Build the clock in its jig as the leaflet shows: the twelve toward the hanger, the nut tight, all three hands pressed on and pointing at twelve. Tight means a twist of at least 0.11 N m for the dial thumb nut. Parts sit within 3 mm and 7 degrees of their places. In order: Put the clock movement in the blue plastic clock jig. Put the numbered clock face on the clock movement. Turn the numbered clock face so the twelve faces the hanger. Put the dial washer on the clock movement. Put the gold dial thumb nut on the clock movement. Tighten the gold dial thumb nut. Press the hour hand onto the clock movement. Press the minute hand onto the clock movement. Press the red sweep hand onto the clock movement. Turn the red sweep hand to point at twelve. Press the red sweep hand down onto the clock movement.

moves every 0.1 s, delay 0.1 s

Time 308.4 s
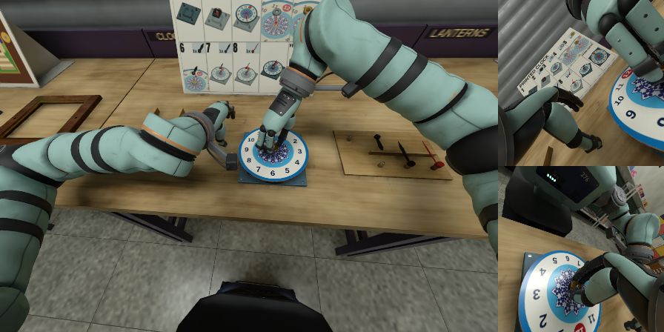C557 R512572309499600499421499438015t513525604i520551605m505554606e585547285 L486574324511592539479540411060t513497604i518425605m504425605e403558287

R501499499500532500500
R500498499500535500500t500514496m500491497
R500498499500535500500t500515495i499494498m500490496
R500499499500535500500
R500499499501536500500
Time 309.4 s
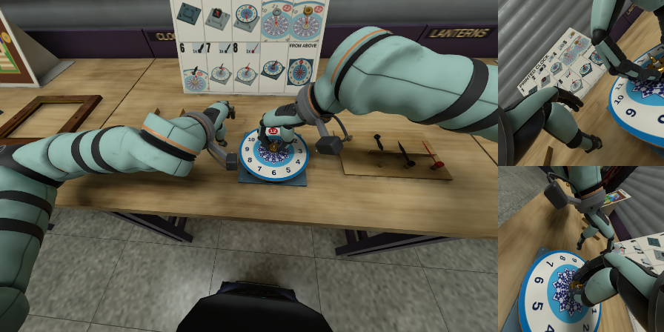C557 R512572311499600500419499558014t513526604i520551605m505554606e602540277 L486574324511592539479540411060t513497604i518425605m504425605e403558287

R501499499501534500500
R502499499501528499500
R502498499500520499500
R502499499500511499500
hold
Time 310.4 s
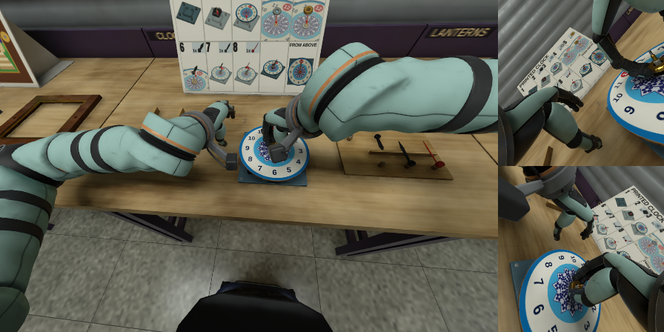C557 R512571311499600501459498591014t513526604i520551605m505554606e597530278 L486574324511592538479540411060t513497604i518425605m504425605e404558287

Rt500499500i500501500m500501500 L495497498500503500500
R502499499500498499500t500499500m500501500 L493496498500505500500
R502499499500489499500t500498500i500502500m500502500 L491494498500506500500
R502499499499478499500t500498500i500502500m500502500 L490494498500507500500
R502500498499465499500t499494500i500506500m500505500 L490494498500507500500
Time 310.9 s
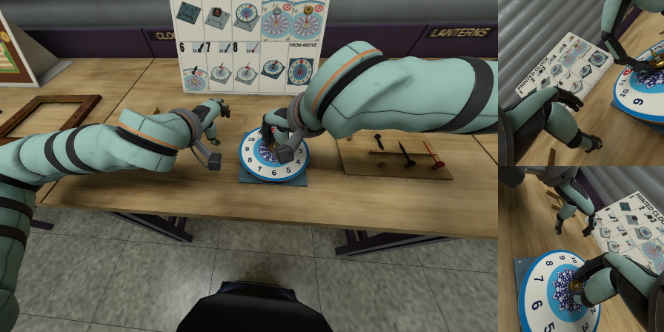C557 R512571311500600501452499588019t514524604i521554605m506557606e598531278 L482572324514592537472540413060t513497604i518425605m504425605e397556283

R501500499500454500500t499493500i500508499m500506499 L491493498500507500500
R501499499500450501500i499508499m500504499 L491494498500507500500
R501499500500449501500i499504500e493526505 L490494498500507500500
R500499500500449500500 L490495498500507500500
R499499499499449500500 L490495498500507500500
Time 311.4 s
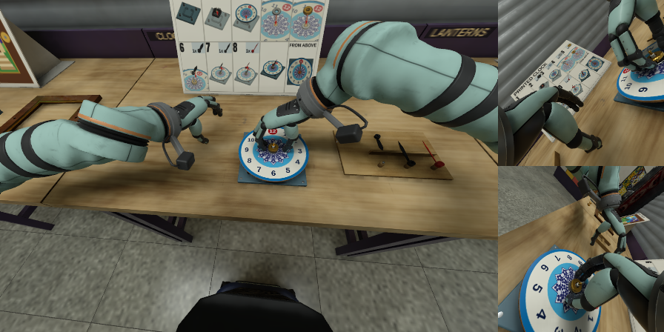C557 R512572310500600500401500516034t513517604i520563605m506563605e601543277 L476570323519592535459540418060t513497604i518425605m504425605e387551275

R499499498499449500500i500499500 L491495498500506500500
R500498498500451500500 L493495498500505500500
R500499499500460500500 L495496498500504499500
R500499499500471500500 L497497499500503499500
R500498499500484499500
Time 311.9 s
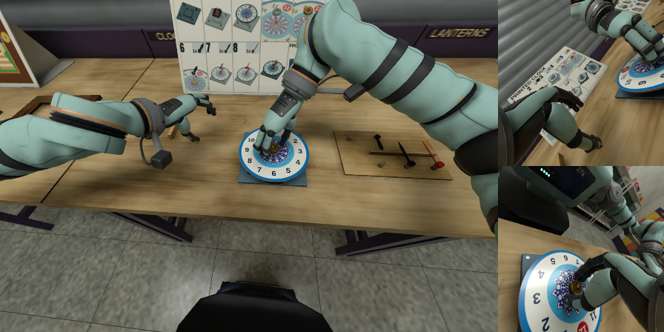C557 R512572309499600499423499437034t513516604i520563605m506563605e587546285 L472568322523592533452540422060t513497604i518425605m504425605e382547268

R500499498500494499500
hold
R501498499
R501498499
hold
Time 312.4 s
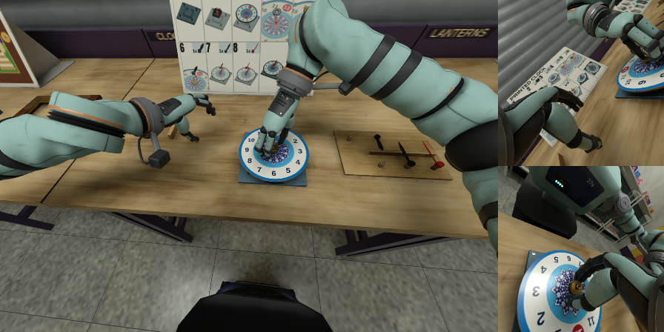C557 R512572309500600499429499429034t513516604i520563605m506563605e583545286 L472568323524592533451540422060t513497604i518425605m504425605e381547267

hold
hold
R502499498
hold
L501498498
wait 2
R501498500
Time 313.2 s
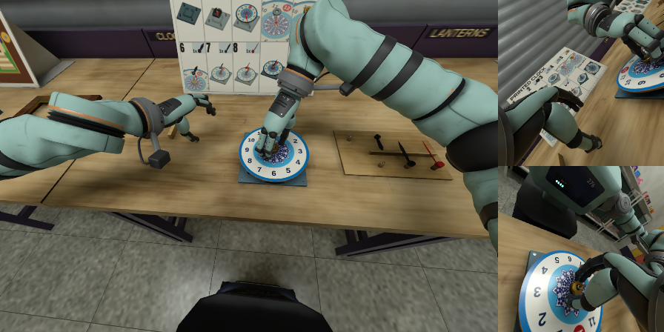C557 R513572309500600499429499430034t513516604i520563605m506563605e584546286 L472568322524592533451540422060t513497604i518425605m504425605e381547267

R501497501
hold
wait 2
Rt500505500i500496500m500495500
hold
Ri500496500m500495500
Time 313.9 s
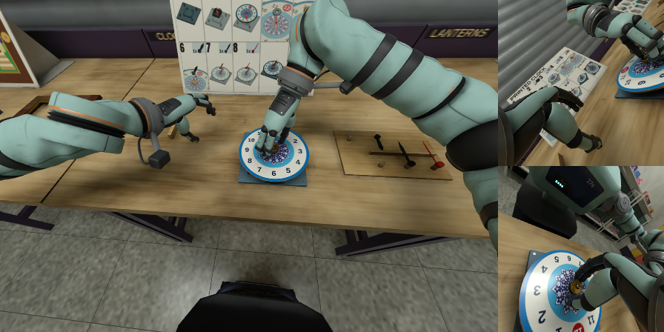C557 R513572309500600499429499430032t513517604i520562605m506562605e583545286 L472568322524592533451540422060t513497604i518425605m504425605e381547267

Rt500504500i500496500m500495500
Ri500496500m500495500
Rt500504500i500496500m499500500
Rt500504500i500496500m500501500
R501499499t500499500i500496500
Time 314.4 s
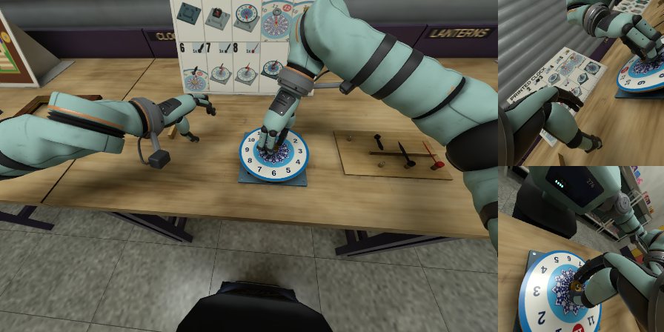C557 R513572309500600499429499430020t513523604i520555605m505556605e583545286 L472568322524592533451540422060t513497604i518425605m504425605e381547267

Ri500496500
Rt500503499i500499499m500498499
Rt500508498i499498499m500496499
Rt500506499i499499499m500497499
hold
R500498499500502500500t501506499i500497499m500497499
R500499499500506500500
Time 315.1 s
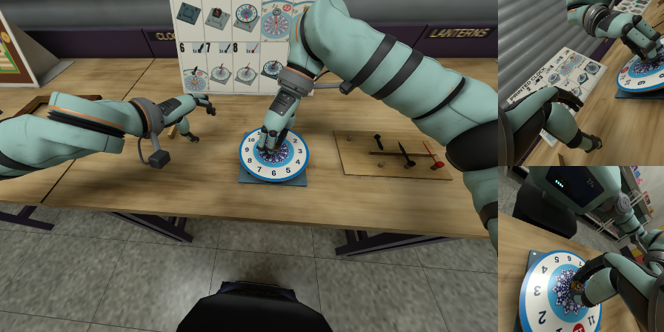C557 R513572310500600499429499430017t513525604i520553605m506556605e583545286 L472568322524592533451540422060t513497604i518425605m504425605e381547267

R500499499500511500500t500507498
R501498499500516500500m499496499
R501499498500518501500
R500499498501519501500
R500499499500519500500
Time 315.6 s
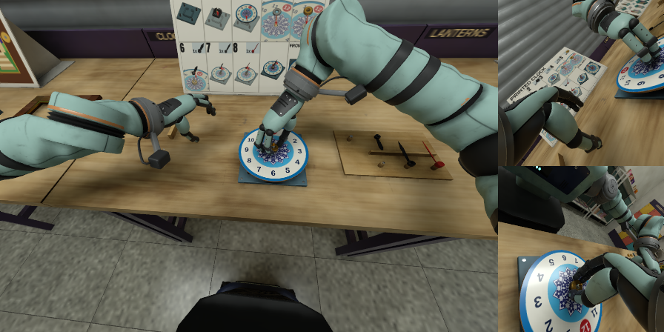C557 R512572310499600499413499451017t512525604i520553605m505556605e588547284 L472568322524592533451540422060t513497604i518425605m504425605e381547267

R501499499500519500500
R501498499500518500500
R500498499500518500500
R500499500500519500500t502506499
R500499500500519501500
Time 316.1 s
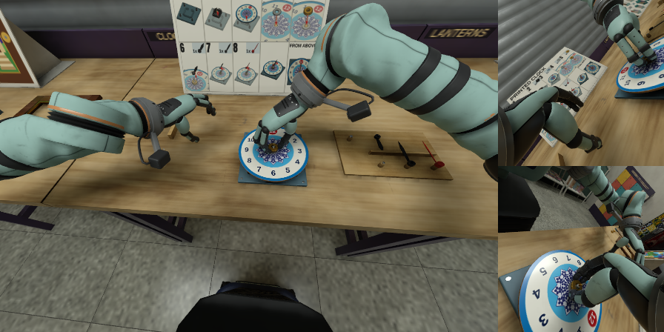C557 R512572310500600500401500484016t512525604i520553605m505556605e595546281 L472568322524592533451540422060t513497604i518425605m504425605e381547267

R500498499500519501500
R501498499500519500500t501507498i499496499
R500498499501519500500
R500498499501519500500
R500498499500518500500
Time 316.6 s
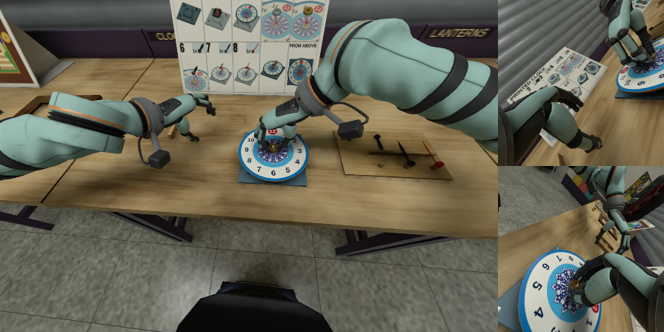C557 R512572310499600500402499521016t513525604i520553605m505555605e600544278 L472568322524592533451540422060t513497604i518425605m504425605e381547268

R501499499500518500500
R501499499500519500500
R500499499500519500500
R500499499500519500500t500507498
R500498499500519500500
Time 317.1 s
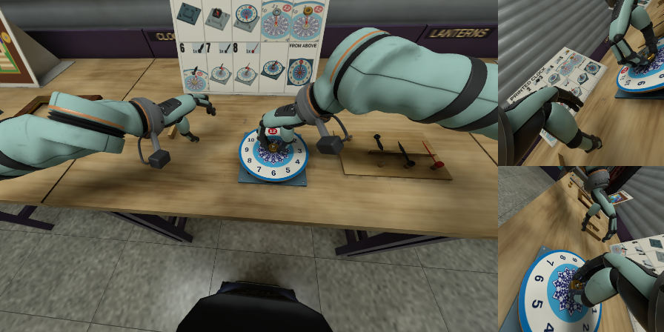C557 R512572311500600500416500554016t513525604i520553605m505555605e602539277 L472568323524592533451540422060t513497604i518425605m504425605e381547268

R500499499500518500500
R500499499501518500500
R501499499501519500500
R501499499500519500500
R500499499500519500500
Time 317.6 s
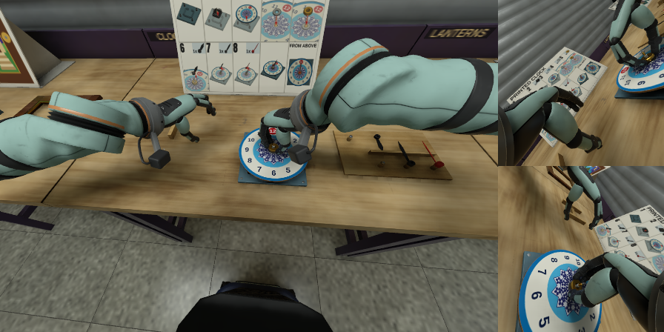C557 R512572311500600501440499580016t513525604i520553605m505555605e600533277 L472568323524592533451540422060t513497604i518425605m504425605e381547268

R500498499500519500500
R501498499500519500500
R500499499500519500500
R501499499500519500500
R501498499500519500500
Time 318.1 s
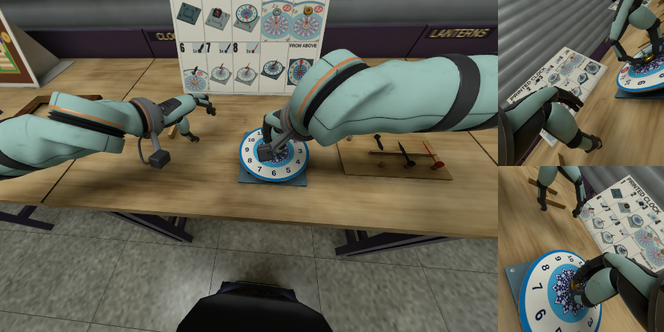C557 R512572311500600501472499596016t512525604i520553605m505555605e595527279 L472568323524592533451540422060t513497604i518425605m504425605e381547268

R501498499500519500500
R500498498500518500500
R500498499500518500500t501508498m501496498
R501498499500519500500
R501498499501519500500
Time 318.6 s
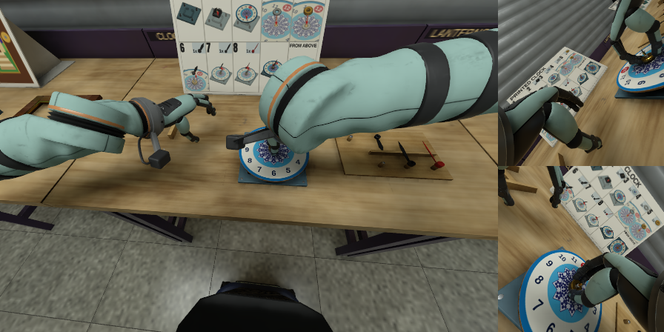C557 R513572311500600500508500600016t512525604i520553605m505555605e586518281 L472568322524592533451540422060t513497604i518425605m504425605e381547267

R500498498501519499500t501506499m500497499e481489502
R501498498500519499500
R501498498500519500500
R501501499500519500500t501507498i499497499
R501499500500518500500t501508498i499496499
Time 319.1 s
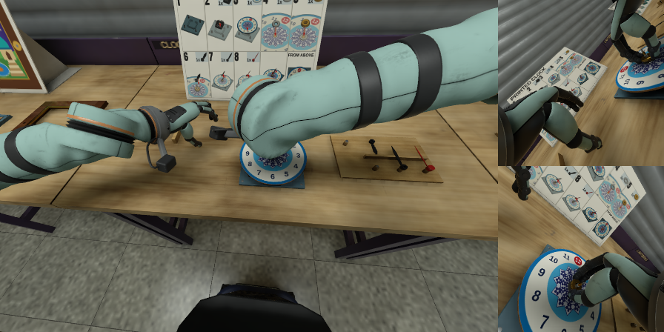C556 R513575313501600501543499590017t513525604i521553605m506555605e576514283 L473572325524591533451540423060t513497604i518425605m504425605e382550269

R501498499500518500500
R501498498500519500500e478484494
R500498497500519500500e474479490
R500498498500519500500e473479489
R500496498501516500500t501508498i498494499m499496499e474479487
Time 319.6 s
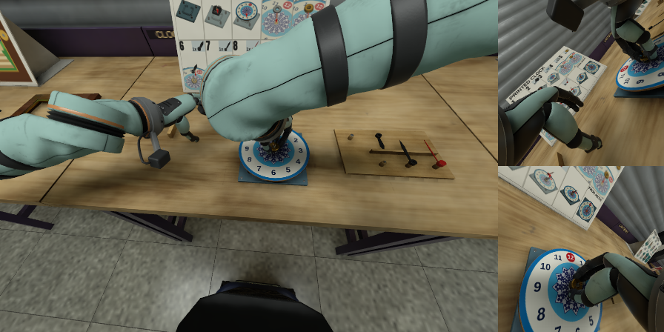C557 R513572310501600500572499570016t513526604i521554605m506555605e564500277 L472568322524592532451540422060t513497604i518425605m504425605e381547267

R501498498501512500500t501509497e478486490
R501498499500508500500m500495498
Ri499493498
R501499499
R501498499500500500500
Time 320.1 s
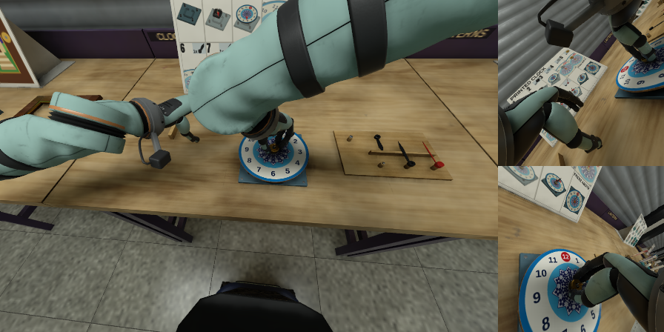C557 R513572311501600501582499557016t512525604i520554605m506555605e555494273 L472568323524592533451540422060t513497604i518425605m504425605e381547268

R501498498
hold
hold
R502498499t501507498i499496498m500497499
Rt500502500i500499500m500499500
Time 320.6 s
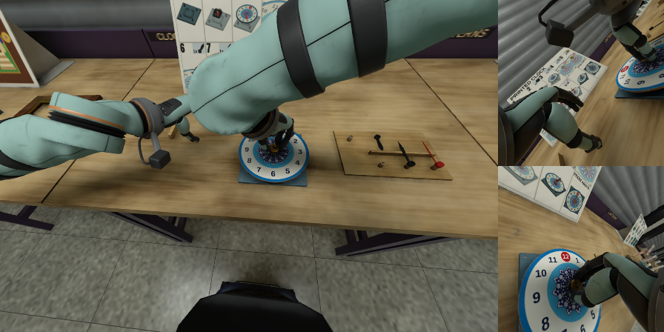C557 R513572311501600501582499557016t512525604i520553605m506555605e555494273 L472568323524592533451540422060t513497604i518425605m504425605e381547268

R502497499t500499500i500501500m500501500
R502497499500498500500t500499500i500501500m500501500
R502498499500490500500t500499500i500502500m500502500
R501499499500479500500t500498500i500503500m500503500
R502498499500466500500t500495500i500507500m500506500
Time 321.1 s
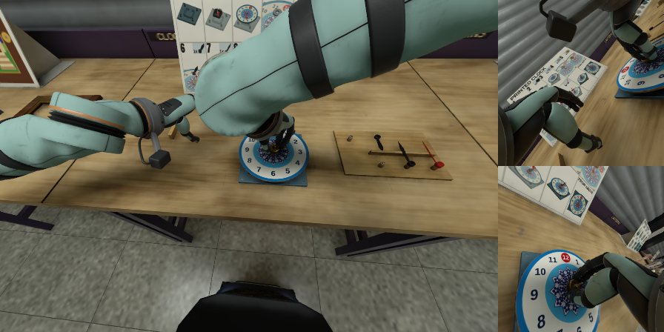C557 R514572311501600500575499566021t512523604i520556605m506557605e557494273 L473568323524591533451540422060t513497604i518425605m504425605e381547268

R502498499500457500500t500493500
R502499499500453501500t500495500
R501499499500452501500
R501499499500451501500
R501499499500451500500
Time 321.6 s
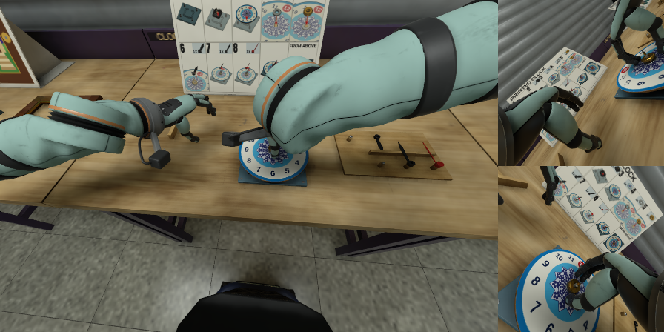C557 R513572311501600501502499600033t512516604i520562605m506562605e581505277 L472568323524592533451540422060t513497604i518425605m504425605e381547268

R501499499500452500500
R501499499499452501500
R501499500499451501500m500501500
R501499500499451501500
R500499500499452501500
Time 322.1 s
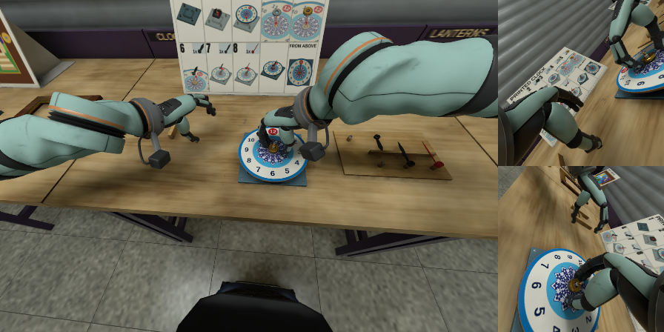C557 R513572311501600501422501562033t512516604i520562605m506562605e601522274 L472568323524592533451540422060t513497604i518425605m504425605e381547268

R499499499499452501500
R499499499499451501500
R499498499499451501500
R499498499499451501500
R499498499499453501500
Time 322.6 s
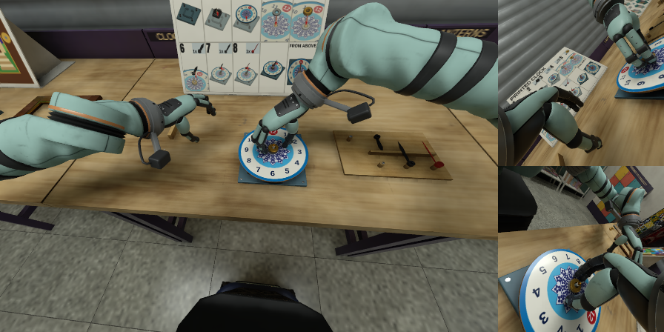C557 R512572310500600500403500475034t512516604i520562605m506563605e597535279 L472568322524592533451540422060t513497604i518425605m504425605e381547267

R499498498499462500500
R500498498499472500500
R500499498500485500500
R500499498500495499500
hold
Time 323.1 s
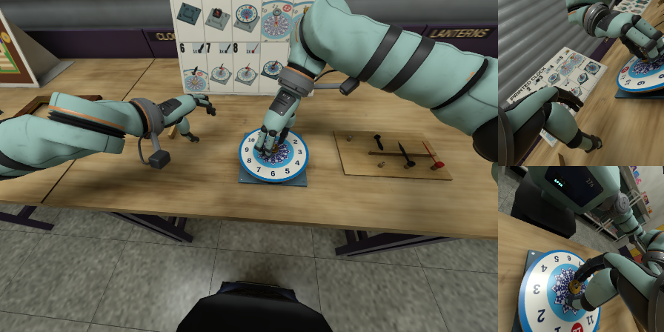C557 R512572310499600500429499430034t512516604i520562605m506563605e585538285 L472568322524592533451540422060t513497604i518425605m504425605e381547267

hold
Rt501503500i500497500m500498500
Rt501505500i500495500m500496500
Ri500495500m500496500
Rt500504500i500495500m500496500
Rt500504500i500495500m500496500
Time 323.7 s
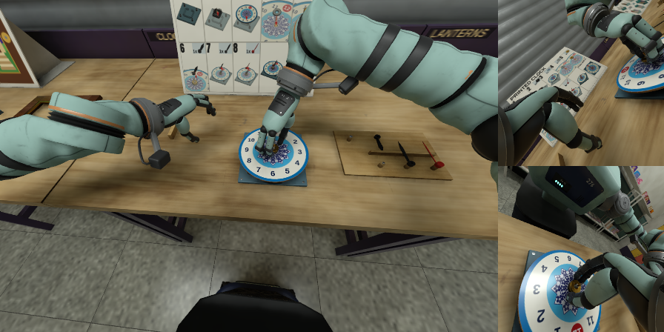C557 R512572310500600499429499430025t513520604i520557605m506559605e584538285 L472568322524592533451540422060t513497604i518425605m504425605e381547267

Rt500504500i500495500m500496500
Rt500504500i500495500m500496500
Rt500499500i500499500m500496500
Rt500502499i499498499m499500500
Rt500506498i499496498m499499499
Rt500507498i499496499
Rm500498499
R501498499
Ri499496499
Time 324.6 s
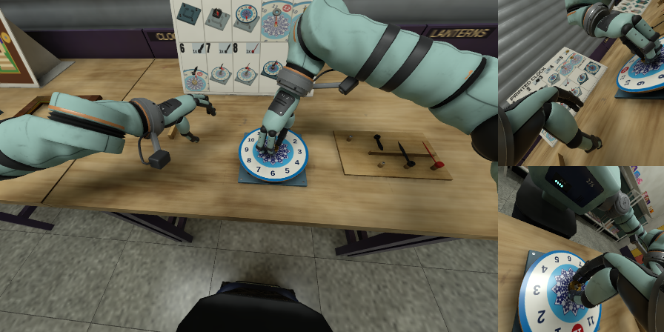C557 R512572310500600499429499430017t513524604i520553606m505555605e584538285 L472568322524592533451540422060t513497604i518425605m504425605e381547267

Rt501506499m500497499
R501499499500501500500i499495499
R501499499500508500500
R500499499500516500500t500507498e512499496
R501499499501525500500
R501499499501532500500t501508498
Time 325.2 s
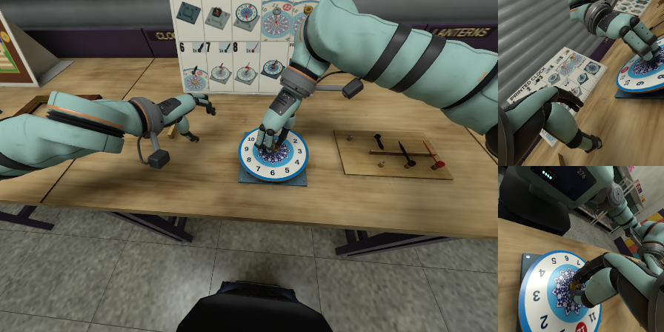C557 R512571309500600499418500443017t512524604i520552606m505555605e587537284 L472568322524592533451540422060t513497604i518425605m504425605e381546267

R501499499500535501500i499495498m500497499
R501499499500536501500
R500499499500536501500
R500498499500536500500
R501498499500536500500
